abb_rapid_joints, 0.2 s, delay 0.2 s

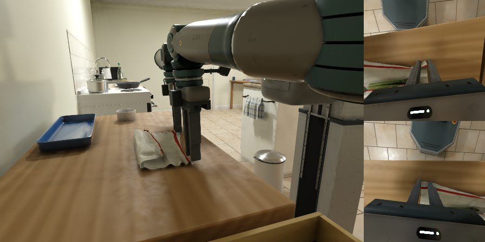R joints 85 20 -89 115 -92 92 -88, 477 -16 19, -5 -1 -100, -6 100 -1, 24. L joints 78 53 -79 128 88 -96 86, 462 250 28, -5 -1 -100, -20 98 0, 24. Torso joints 675. Base. Camera 539 742 235, -10 -96 -24, -99 11 -2
T_ROB_R: MoveAbsJ [85.1,19.5,-89.3,114.9,-92.0,91.6,-88.1], vmax, fine, tool0;
T_ROB_R: g_MoveTo 24.1;
T_ROB_L: MoveAbsJ [78.0,53.4,-78.6,128.3,88.0,-96.1,85.6], vmax, fine, tool0;
T_ROB_L: g_MoveTo 23.8;
Set_torso [675.0];
Set_base [0.0,0.0,0.0];

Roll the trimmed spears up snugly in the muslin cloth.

T_ROB_R: MoveAbsJ [85.0,19.4,-89.3,114.8,-92.1,91.5,-88.0], vmax, fine, tool0;
T_ROB_L: MoveAbsJ [77.4,53.2,-78.9,128.3,87.4,-95.9,85.6], vmax, fine, tool0;
